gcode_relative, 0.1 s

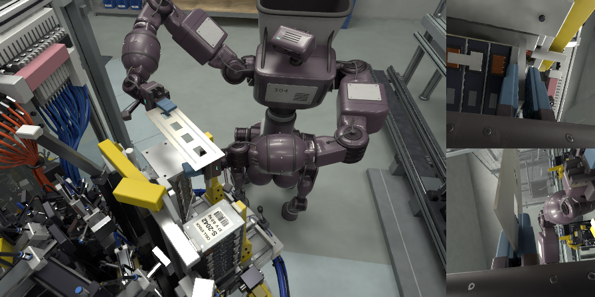R 571 -392 1223, 57 82 0, 0 -1 -100, 2. L 684 -326 1084, 50 -87 0, 1 1 100, 10. Camera 1207 -138 1747, -68 -10 -72, -14 99 0

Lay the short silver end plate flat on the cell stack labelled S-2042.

T1 G91 G1 X0.0 Y0.0 Z0.0 A0.0 B0.0 C0.0 S0.0
T2 G91 G1 X-1.3 Y1.9 Z5.0 A0.0 B0.0 C0.0 S0.0
